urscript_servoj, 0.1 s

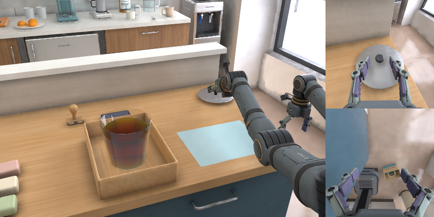R joints 52 0 57 0 -109 0, 642 -217 795, 0 0 -100, 0 -100 0, 106. L joints 65 -14 40 -4 -48 -2, 848 36 946, 82 -19 -54, -22 -97 0, 54. Torso joints 585. Camera -190 655 1503, 83 -30 -48, -34 -94 0
servoj([0.9100, -0.0007, 0.9962, -0.0020, -1.9030, 0.0000]) # right
rq_move(0) # right
servoj([1.1372, -0.2457, 0.6981, -0.0730, -0.8399, -0.0400]) # left
rq_move(124) # left
set_torso([0.585])

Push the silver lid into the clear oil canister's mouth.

servoj([1.2009, -0.2394, 0.5533, -0.0635, -0.7444, -0.0263]) # left
